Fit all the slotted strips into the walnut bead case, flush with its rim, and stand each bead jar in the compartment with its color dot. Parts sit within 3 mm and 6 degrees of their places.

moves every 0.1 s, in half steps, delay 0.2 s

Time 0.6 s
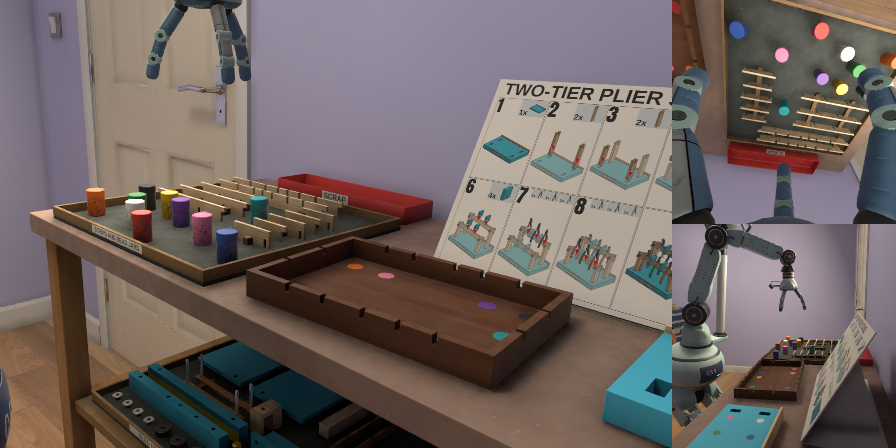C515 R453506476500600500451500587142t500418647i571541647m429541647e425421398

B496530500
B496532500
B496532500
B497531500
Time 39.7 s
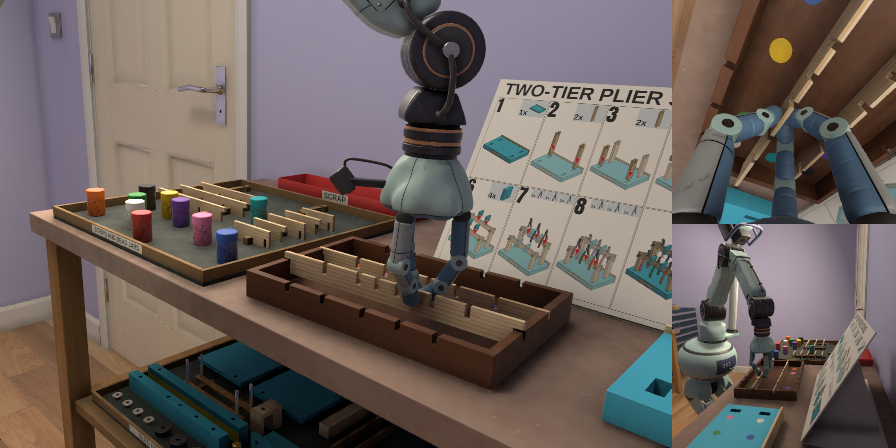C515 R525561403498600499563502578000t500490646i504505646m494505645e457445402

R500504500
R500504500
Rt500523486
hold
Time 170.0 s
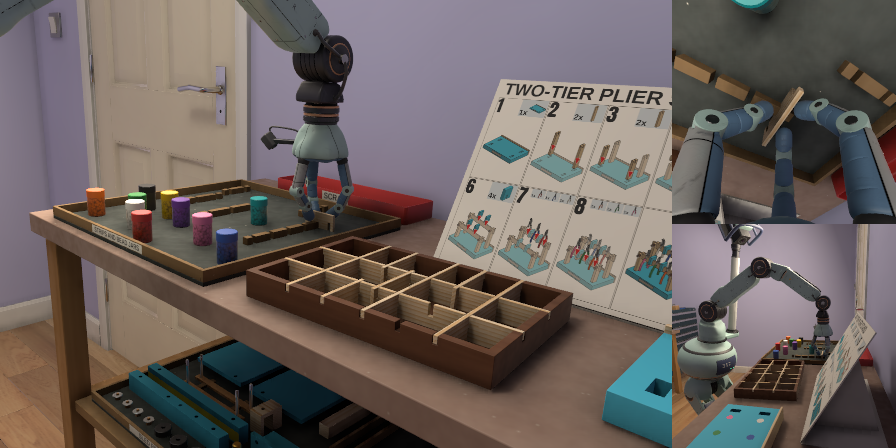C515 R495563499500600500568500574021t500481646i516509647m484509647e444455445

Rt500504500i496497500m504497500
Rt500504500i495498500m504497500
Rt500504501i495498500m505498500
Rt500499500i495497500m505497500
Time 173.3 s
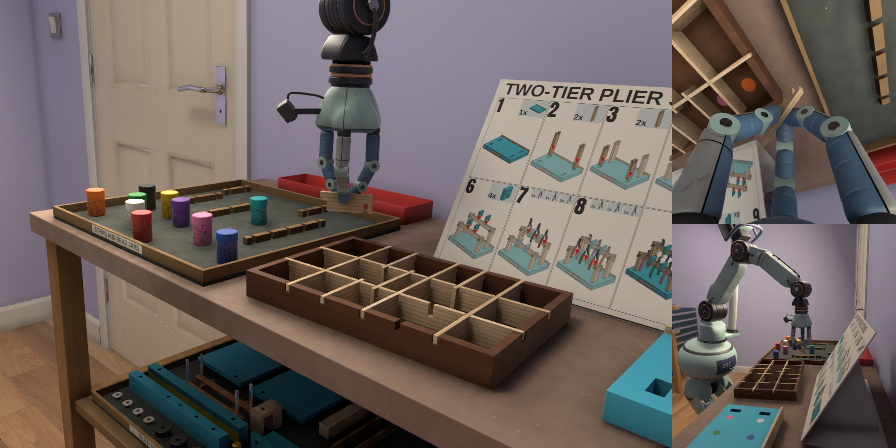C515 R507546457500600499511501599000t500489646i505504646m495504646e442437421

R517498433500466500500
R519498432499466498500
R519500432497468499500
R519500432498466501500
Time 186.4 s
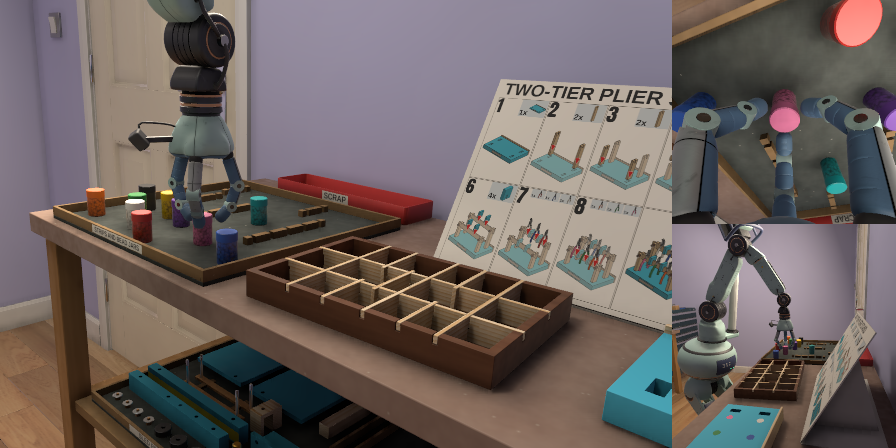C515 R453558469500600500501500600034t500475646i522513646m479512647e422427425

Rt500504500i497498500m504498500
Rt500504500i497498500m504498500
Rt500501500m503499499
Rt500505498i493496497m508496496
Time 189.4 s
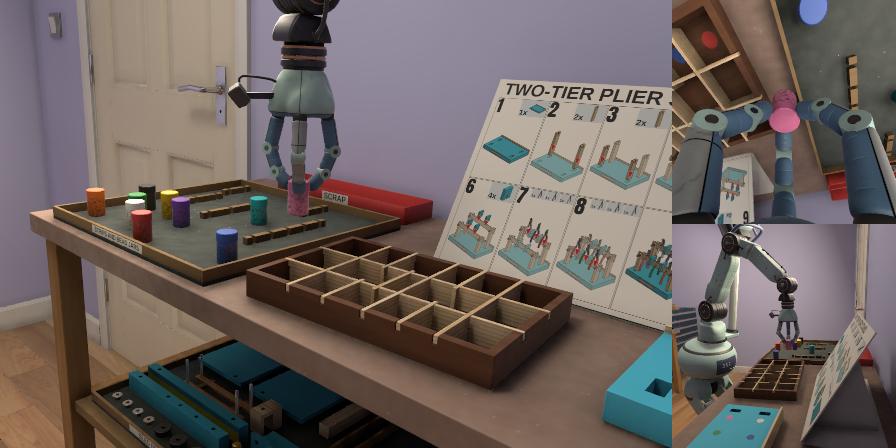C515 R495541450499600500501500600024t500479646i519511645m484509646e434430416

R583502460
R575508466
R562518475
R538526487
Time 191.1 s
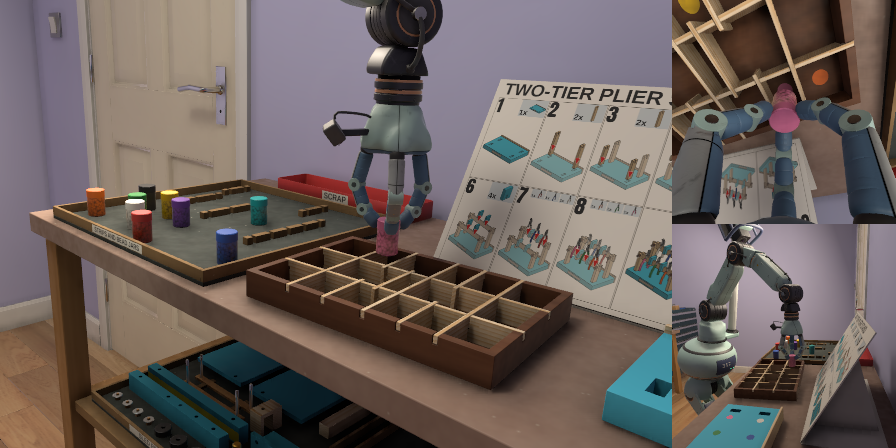C515 R520550439500600500501500600024t500479646i518511645m484509646e450442415

R500518500
R499516503
R499514503i489492495m512493494
R500512500
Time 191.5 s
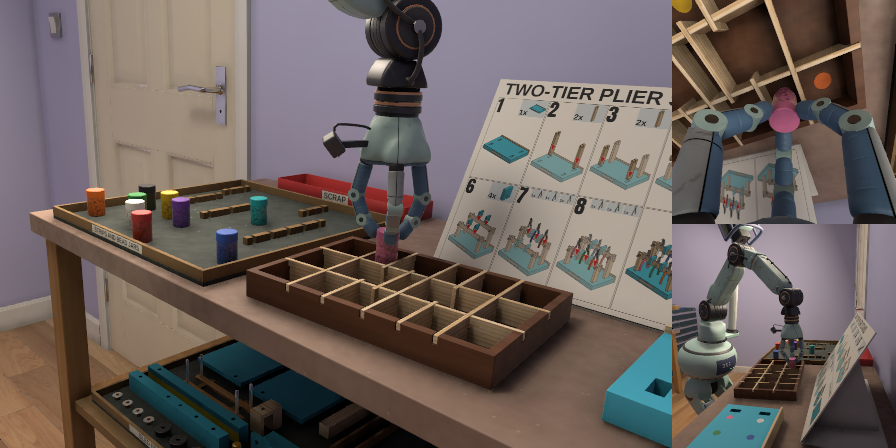C515 R520554439500600500501500600024t500479646i518511645m484509646e451443416

R500512500
R500510500
R500508500
R500506500
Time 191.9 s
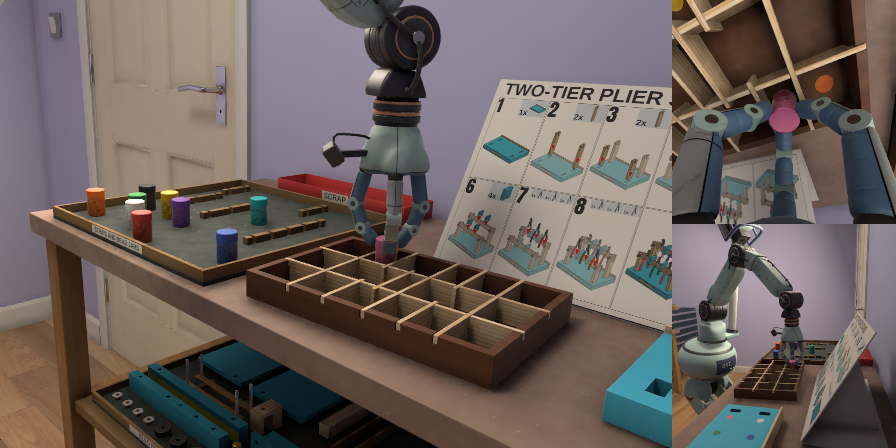C515 R520557439500600500501500600024t500479646i519510646m484509646e452444416

R500504500
hold
hold
hold
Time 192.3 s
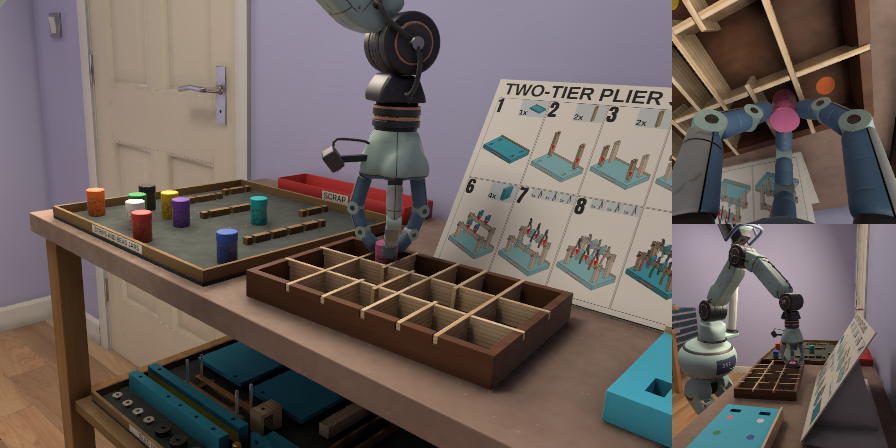C515 R520558439500600500501500600024t500479646i519510646m484509646e453445416

R500500500t500505498i494496497m506496497
Rt500501500i499500500m501500500
Rt500498500i502501500m498501500
Rt500496500i503502500m496502500
Rt500493500i506503500m492504500
Ri505503500m492504500
Ri502502500m495503500
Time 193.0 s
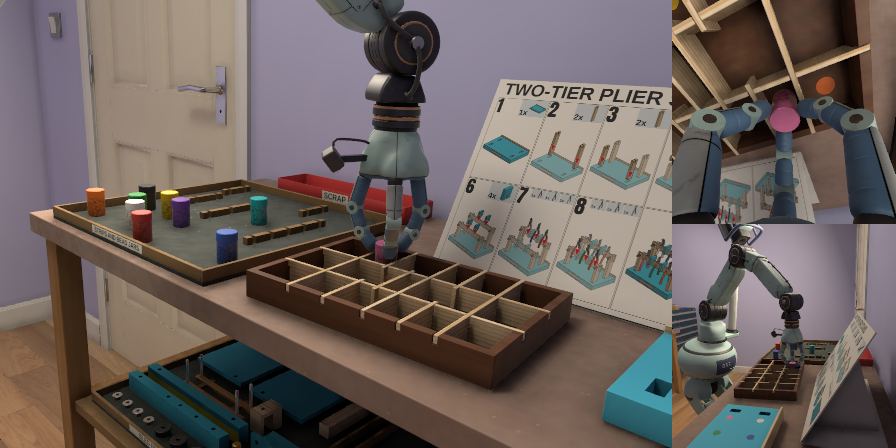C515 R520558439500600500501500600031t500476646i522512646m481511646e453445416

hold
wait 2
R500498500
R500496500
R500490500
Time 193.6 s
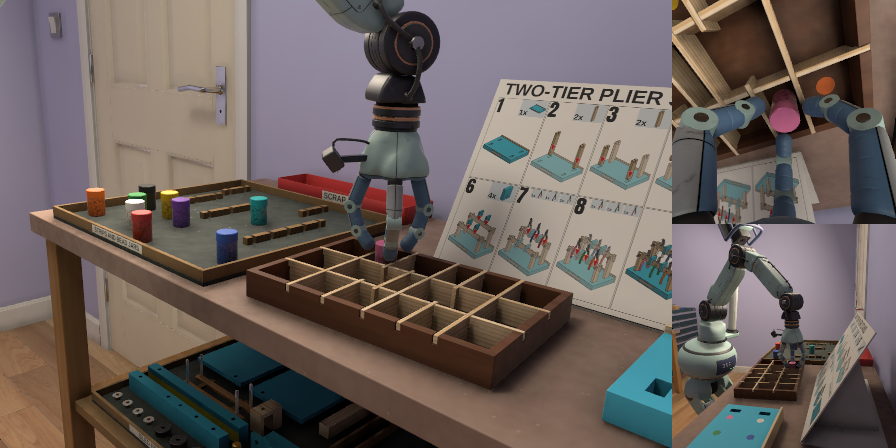C515 R520558439500600500501500600042t500471646i525515646m475514646e453445416

R500484500
R502478499
R502474499
R500478500
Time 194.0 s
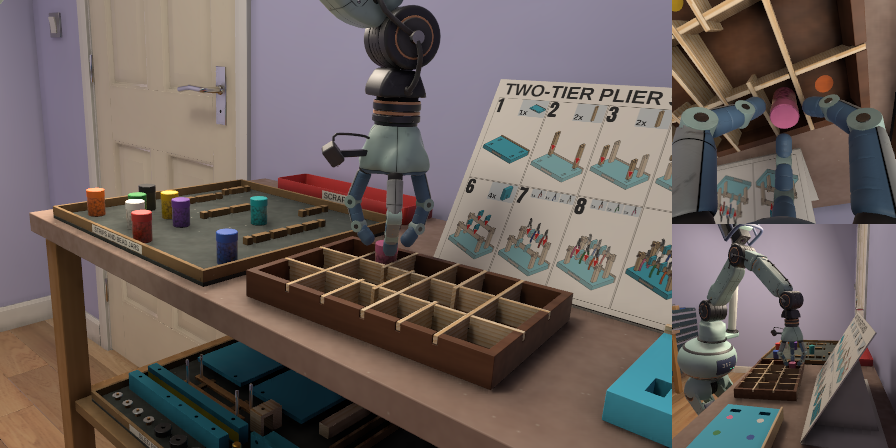C515 R520555439500600500501500600042t500471646i525515646m475514646e452443416

hold
R500498500
hold
hold
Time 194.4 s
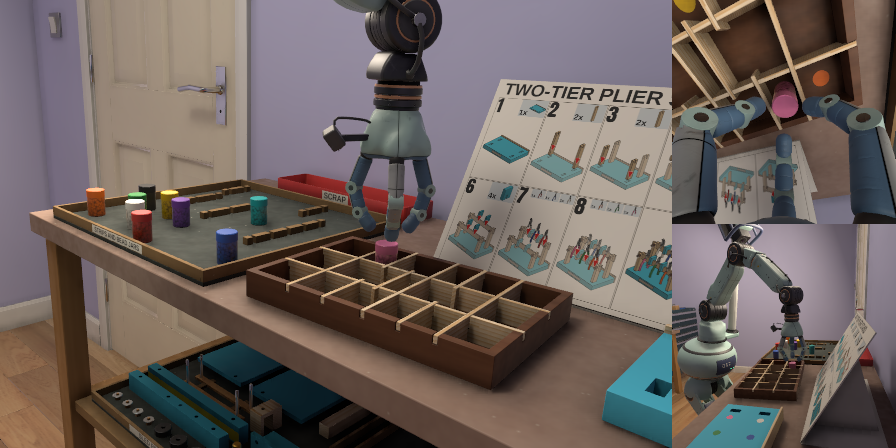C515 R520551439500600500501500600042t500471646i525515646m475514646e450442416

R487490509t500498500i502501500m498501500
R471480522
R448478535
R433484545
R428492552
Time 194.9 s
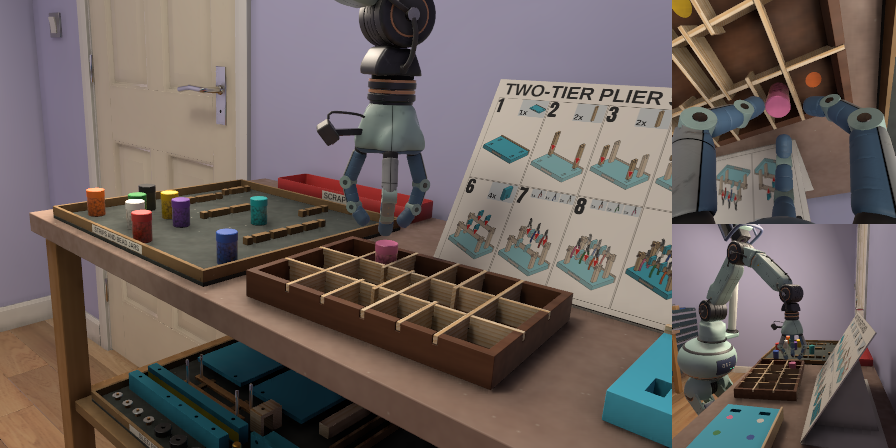C515 R516549442500600500501500600045t500469646i526515646m473515646e446438416

R426496553
R428498552
R428500552
R428502552
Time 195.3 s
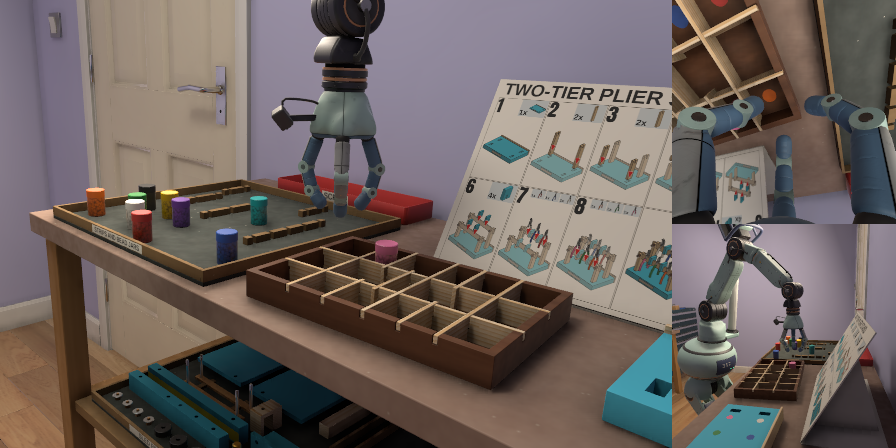C515 R500547454501600500501500600046t500469646i527516646m473515646e437433420

R426502553
R426500553
R427498555
R427498555
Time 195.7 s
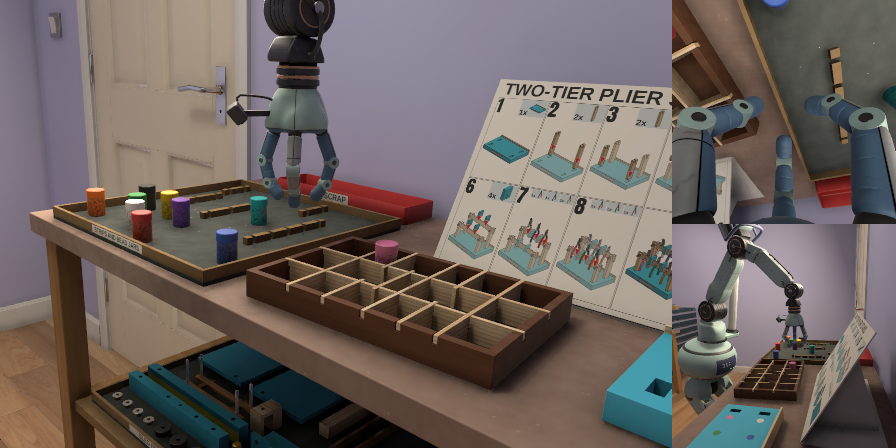C515 R484547466500600500501500600046t500469646i527516646m473515646e430430423

R427498555
R425498556
R427500555
R427502555
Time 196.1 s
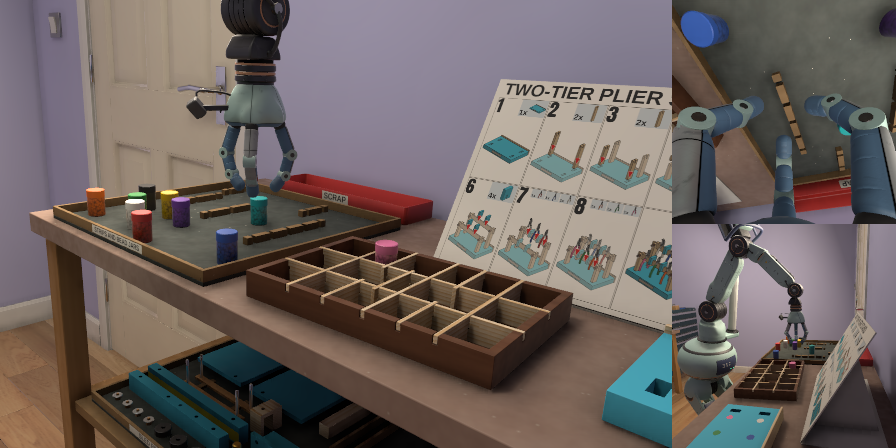C515 R468547478500600499501501600046t500469646i527516646m473515646e424429427

R426502553
R428502552
R426502553
R426500553
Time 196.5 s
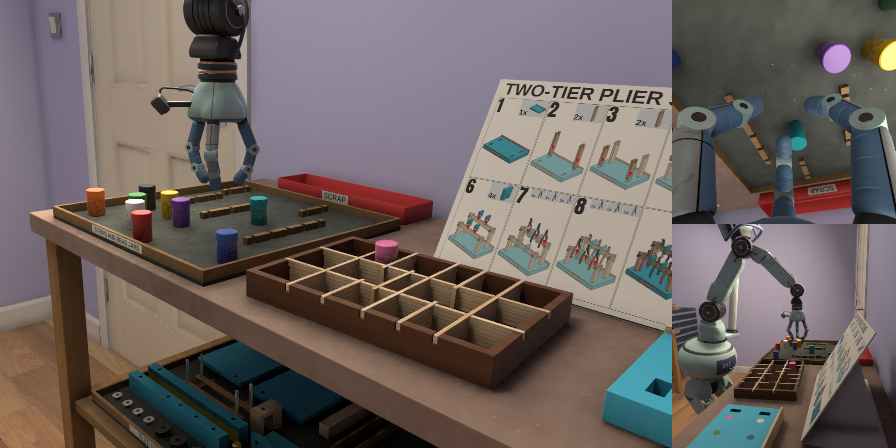C515 R451547490501600499501501600046t500469646i527516646m473515646e419429432

R428502552
R439514544
R454528537
R471532522
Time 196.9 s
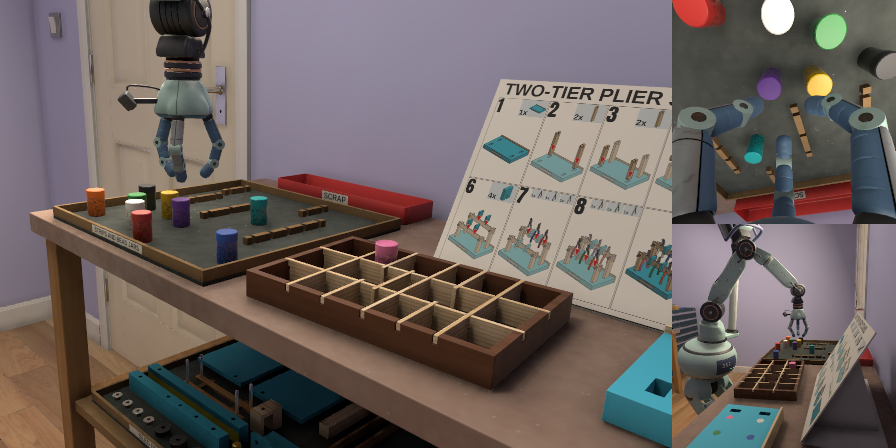C515 R436548502501600499501501600046t500469646i527516646m473515646e415431438

R485532510
R495526503
R499520498
R502516499
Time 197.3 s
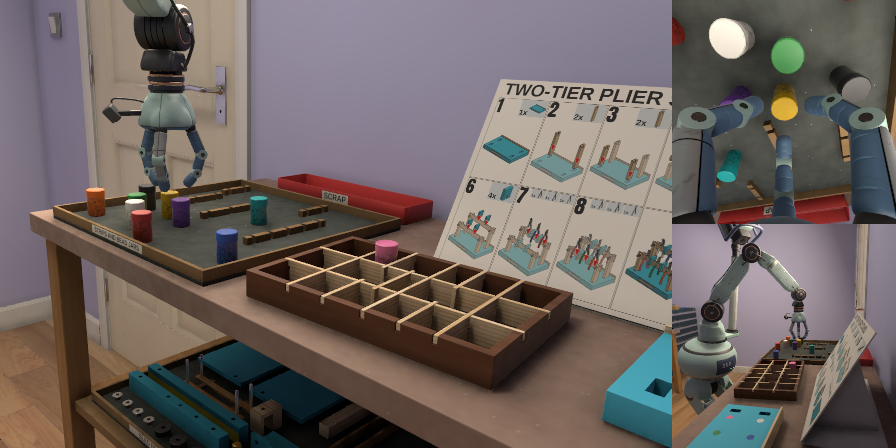C515 R430554506500600500501500600046t500469646i527516646m473515646e415434443

R500512500
R500510500
hold
R502504499
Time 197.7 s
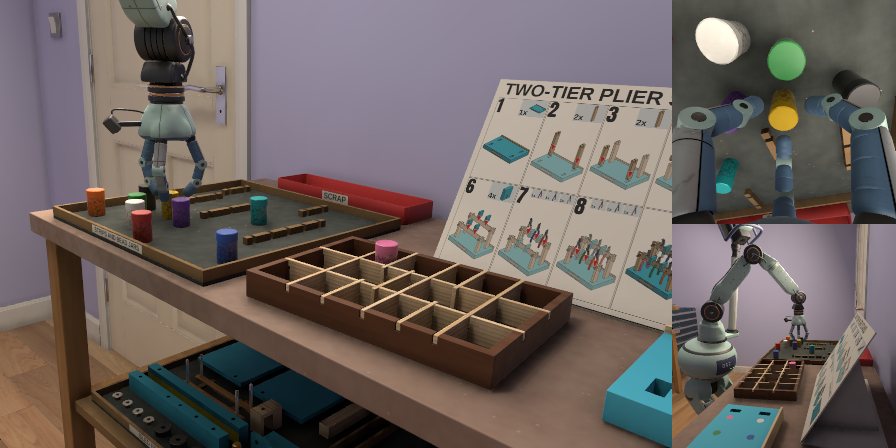C515 R430558506500600500501500600046t500469646i527516646m473515646e415436444

hold
hold
hold
Rt500504500i496498500m504498500
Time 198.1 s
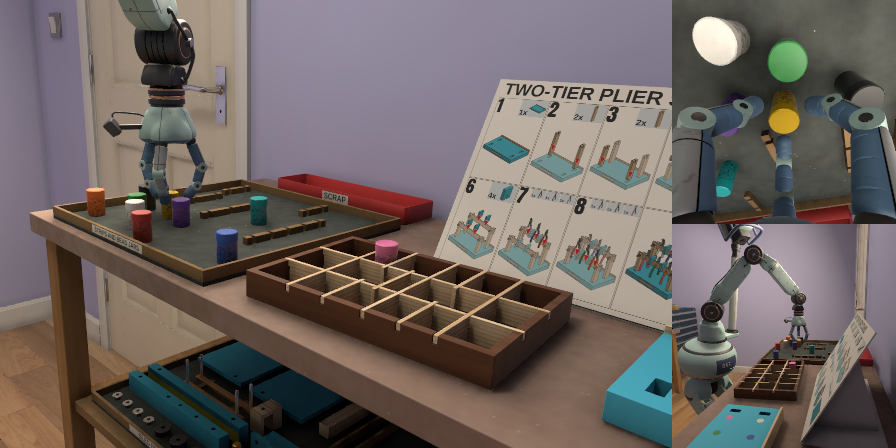C515 R430558506500600500501500600046t500469646i527516646m473515646e416436445

hold
Rt500504500m504498500
Rt500504500i497498500m504498500
Rt500504500i497498500m504498500
Rt500504500i497498500m504498500
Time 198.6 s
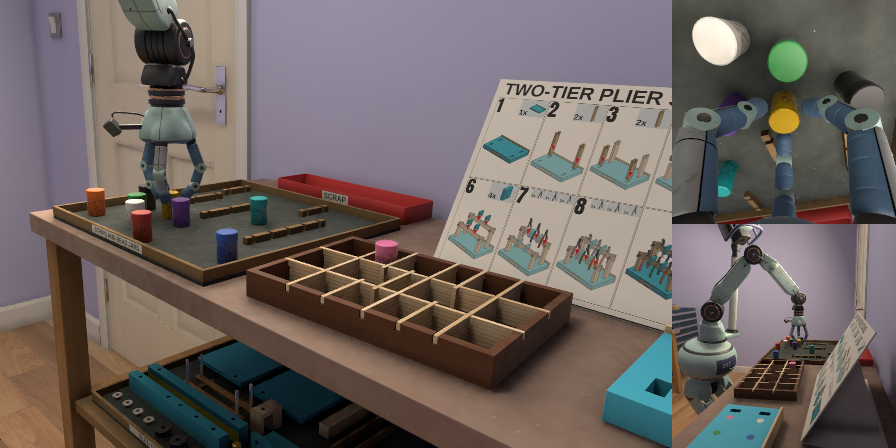C515 R430558506500600500501500600036t500474646i523513646m478513646e416436445

Rt500504500i496498500m504498500
Rt500504500i497498500m504498500
Rt500504500i496498500m504497500
Rt500502499i498498499m503498499
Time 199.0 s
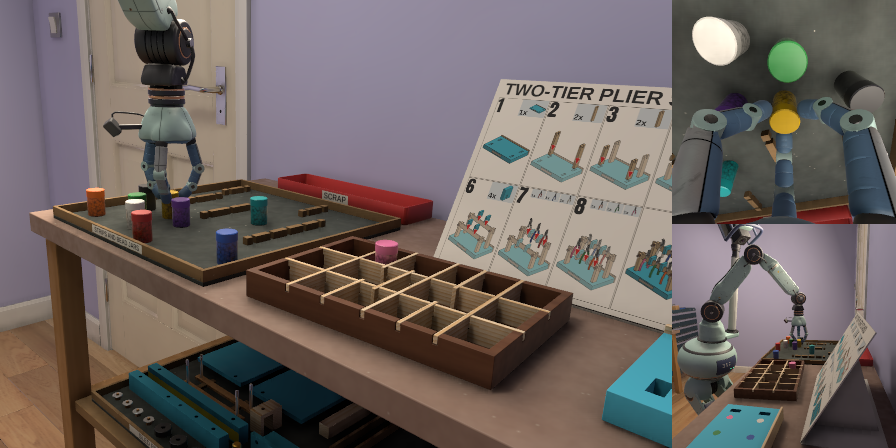C515 R430558506500600500501500600027t500479647i519511647m482511647e416436445

Rt500505497i492495496m508495496
Rt500510495i487493493m513493493
Rm513492493
Ri487493494
Ri488493494
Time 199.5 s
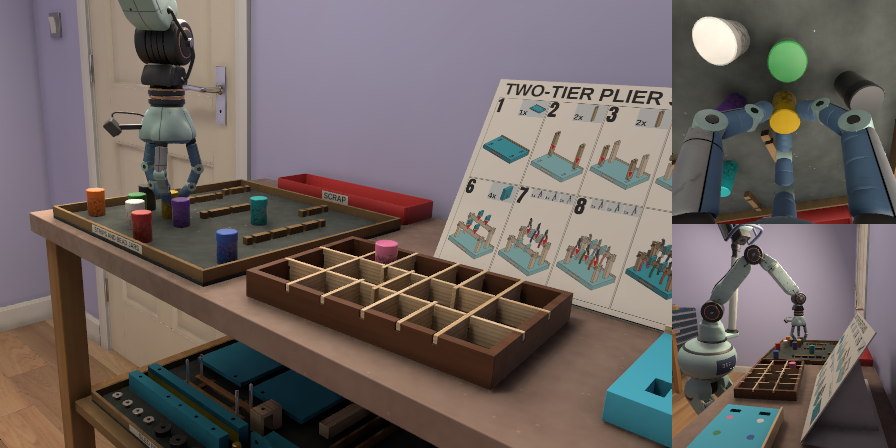C515 R430558506500600500501500600024t500480646i518511646m483510646e416436445

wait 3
R500494500
R500488500
R500482500
R500476500
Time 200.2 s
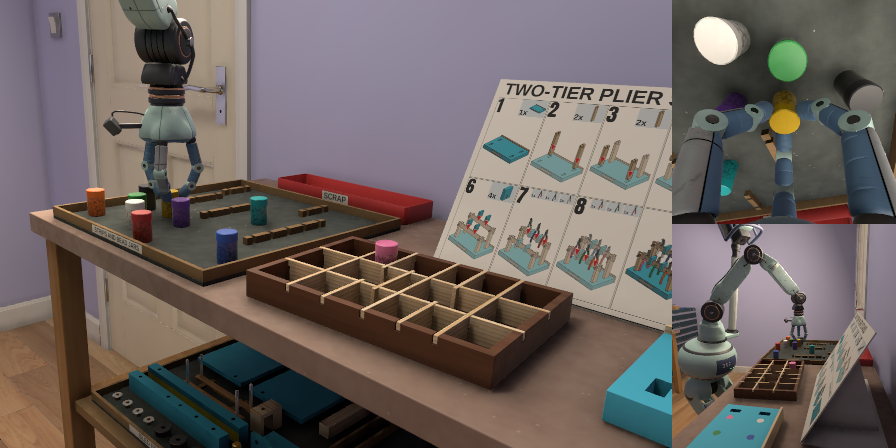C515 R430557506500600500501500600024t500480646i518511646m483510646e415435444

R500466500
R502458499
R508450489
R520446477
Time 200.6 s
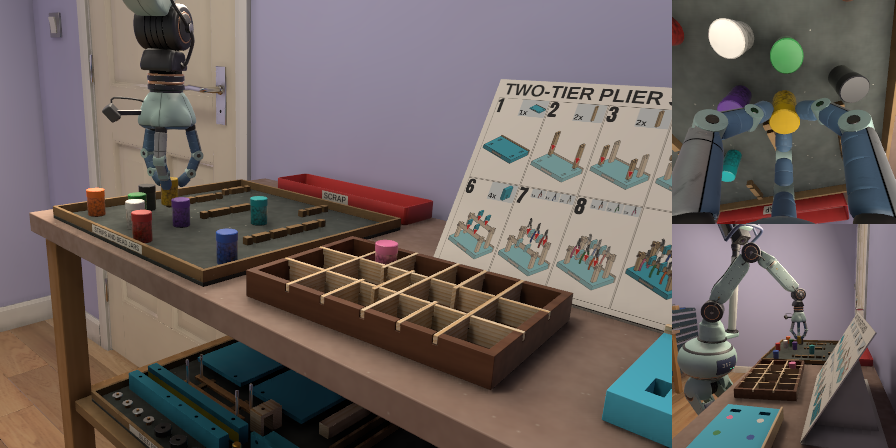C515 R430550506500600500501500600024t500480646i518511646m483510646e414432440

R536458452
R550478434
R559492430
R559500434
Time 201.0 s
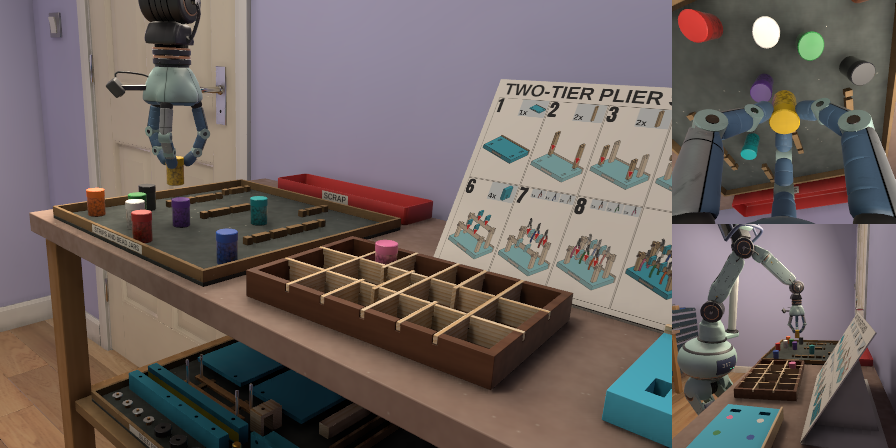C515 R438542496500600500501500600024t500480646i518511646m483510646e414427430

R557502435
R558502433
R555500432
R554498430
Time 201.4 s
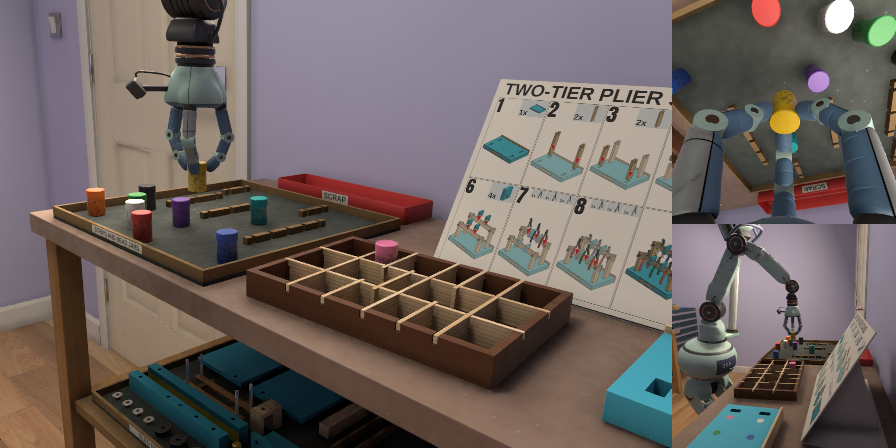C515 R450542481499600500501500600024t500480646i518511646m483510646e417424423

R552498431i489492494m513494493
R555498432
R555500432
R554500434
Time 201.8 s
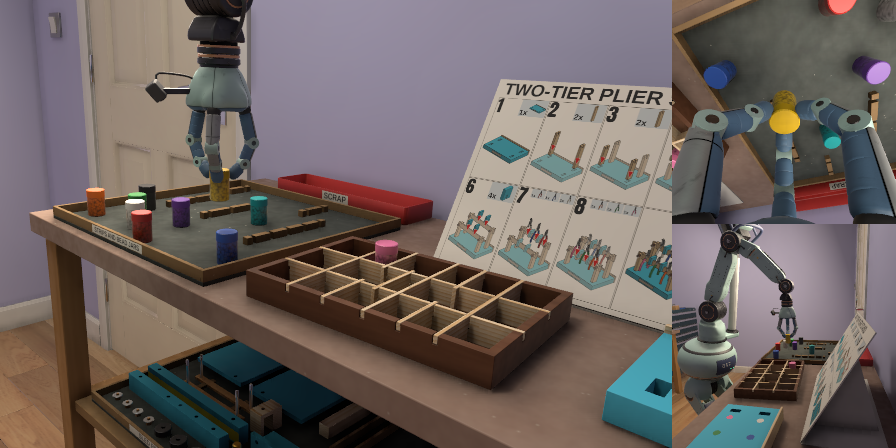C515 R462541466499600500501500600024t500480646i519510646m484510646e418422416

R554500434t500510496i487493494m511493494
R554500434
R555500432
R556502429
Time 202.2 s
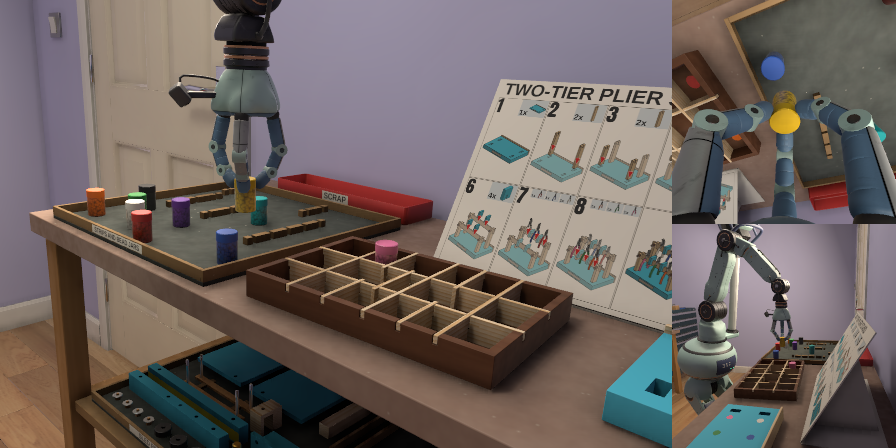C515 R474541451499600501501499600024t500480646i519510646m484510646e420422412

R556502429
R556502429
R556500429
R556500429
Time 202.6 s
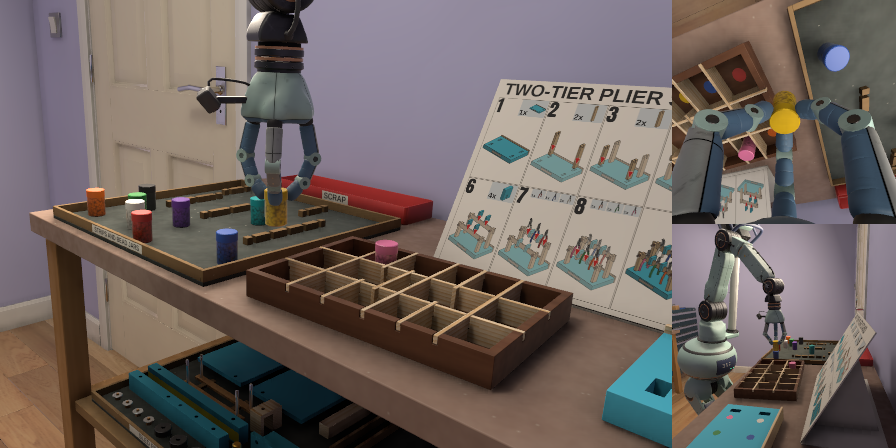C515 R486542435499600501501499600024t500480646i519510646m484510646e425423409

R556500429
R556500429
R559498430
R556498433i487493494m510493495
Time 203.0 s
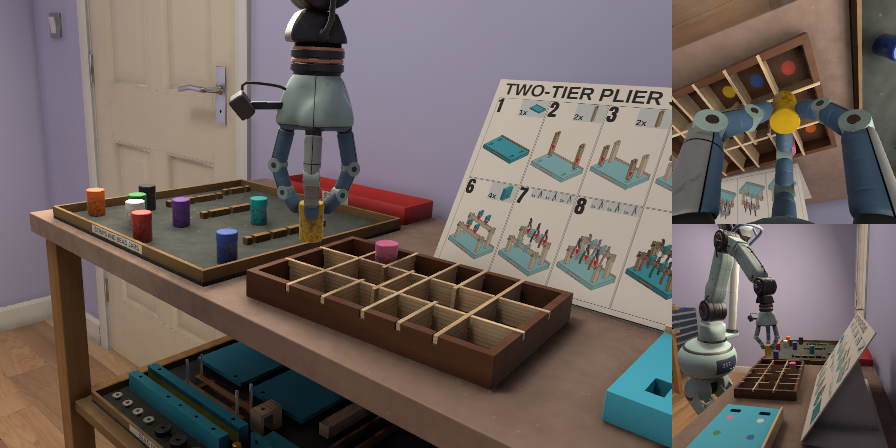C515 R498542419499600501501499600024t500480646i519510646m484510646e431426405

R550508443
R540522455
R526528471
R511528486
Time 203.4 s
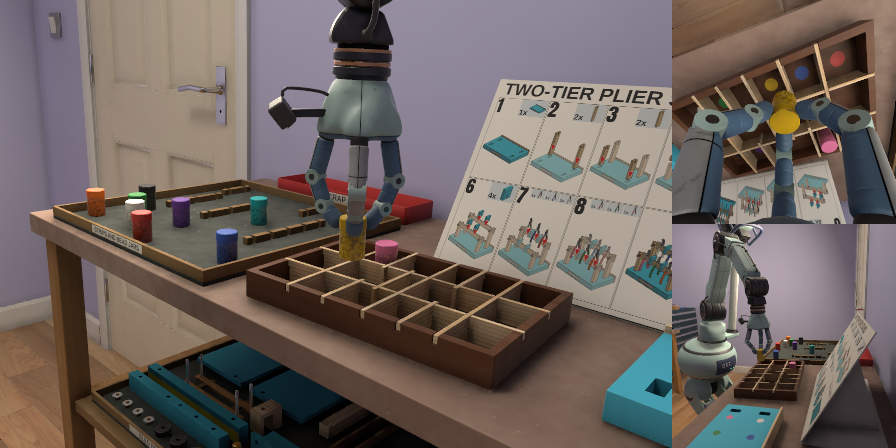C515 R509544406499600500501500600024t500480646i519510646m483509646e439430402

R503522496
R500516500
R500510500
R500506500
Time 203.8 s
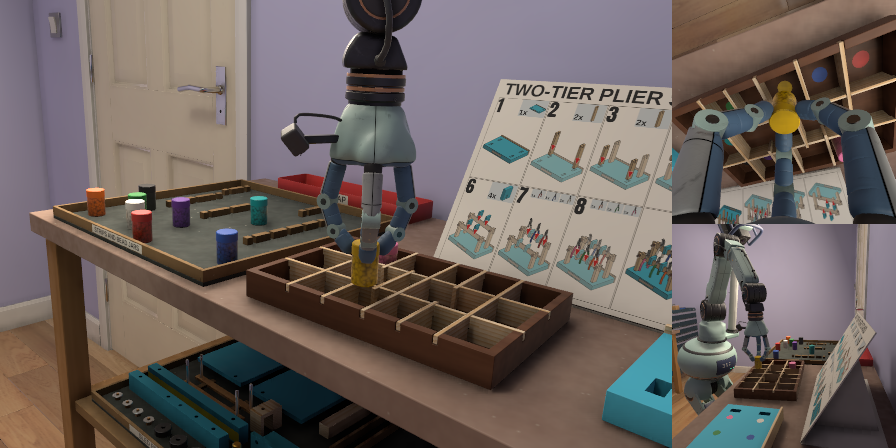C515 R511549404500600500501500600024t500480646i518510646m483509646e443432402

hold
hold
hold
R498502501
R496506502
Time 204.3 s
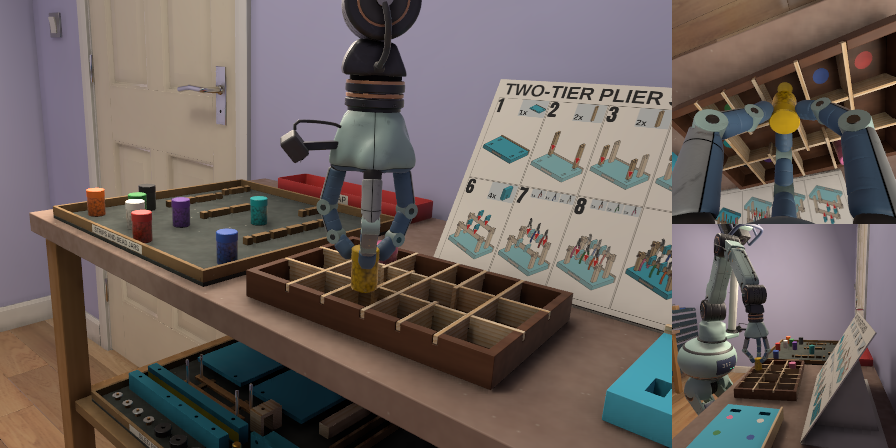C515 R511549404500600500501500600024t500480646i518510646m483509646e443432402

R496512502
R498516501
R500518500
R502518499
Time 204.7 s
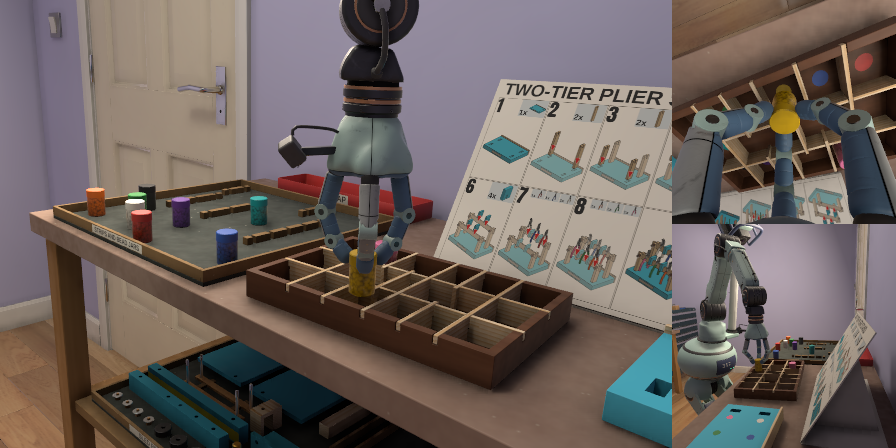C515 R510552405500600500501500600024t500480646i518510646m483509646e444433402

R500516500
R500514500
R500514500
R500512500
